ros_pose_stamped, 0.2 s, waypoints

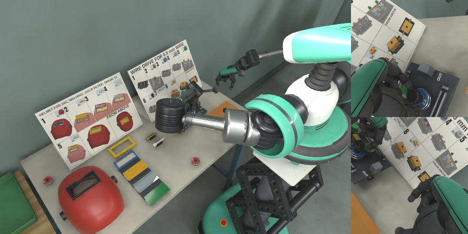R 456 -100 152, 0 1 -100, 89 45 0, 32, tips 15 14 124, 15 79 125, 6 44 74, -10 40 66, -21 39 59. L 481 98 103, -1 1 -100, -86 50 2, 20, tips 15 -23 124, 15 -71 126, 6 -44 74, -10 -40 66, -21 -39 59. Base. Camera -215 739 1032, 54 -41 -73, -61 -79 0
right_pose: {position: {x: 0.4557, y: -0.1001, z: 0.1517}, orientation: {x: -0.524, y: -0.852, z: -0.002, w: 0.001}}
right_gripper: {position: 0.0323}
right_thumb: {thumb_x: 0.0155, thumb_y: 0.0142, thumb_z: 0.1244}
right_index: {index_x: 0.0152, index_y: 0.0793, index_z: 0.1253}
right_middle: {middle_x: 0.0065, middle_y: 0.0436, middle_z: 0.0739}
right_ring: {ring_x: -0.0099, ring_y: 0.0400, ring_z: 0.0662}
right_little: {little_x: -0.0213, little_y: 0.0385, little_z: 0.0592}
left_pose: {position: {x: 0.4813, y: 0.0976, z: 0.1033}, orientation: {x: 0.498, y: -0.867, z: -0.008, w: 0.003}}
left_gripper: {position: 0.0199}
left_thumb: {thumb_x: 0.0150, thumb_y: -0.0225, thumb_z: 0.1245}
left_index: {index_x: 0.0150, index_y: -0.0712, index_z: 0.1258}
left_middle: {middle_x: 0.0061, middle_y: -0.0435, middle_z: 0.0742}
left_ring: {ring_x: -0.0102, ring_y: -0.0402, ring_z: 0.0658}
left_little: {little_x: -0.0214, little_y: -0.0394, little_z: 0.0591}
base: {forward: 0.0000, left: 0.0000, turn_left: 0.000}

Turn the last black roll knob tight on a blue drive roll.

right_pose: {position: {x: 0.4557, y: -0.1001, z: 0.1514}, orientation: {x: -0.524, y: -0.852, z: -0.002, w: 0.001}}
right_gripper: {position: 0.0325}
right_thumb: {thumb_x: 0.0153, thumb_y: 0.0136, thumb_z: 0.1242}
right_index: {index_x: 0.0152, index_y: 0.0794, index_z: 0.1253}
right_middle: {middle_x: 0.0062, middle_y: 0.0428, middle_z: 0.0732}
right_ring: {ring_x: -0.0099, ring_y: 0.0400, ring_z: 0.0663}
right_little: {little_x: -0.0206, little_y: 0.0387, little_z: 0.0586}
left_pose: {position: {x: 0.4817, y: 0.0976, z: 0.1030}, orientation: {x: 0.680, y: -0.733, z: -0.005, w: -0.001}}
left_gripper: {position: 0.0197}
left_thumb: {thumb_x: 0.0156, thumb_y: -0.0228, thumb_z: 0.1245}
left_index: {index_x: 0.0151, index_y: -0.0714, index_z: 0.1258}
left_middle: {middle_x: 0.0057, middle_y: -0.0432, middle_z: 0.0738}
left_ring: {ring_x: -0.0102, ring_y: -0.0399, ring_z: 0.0658}
left_little: {little_x: -0.0214, little_y: -0.0387, little_z: 0.0598}
base: {forward: 0.0001, left: -0.0001, turn_left: 0.000}
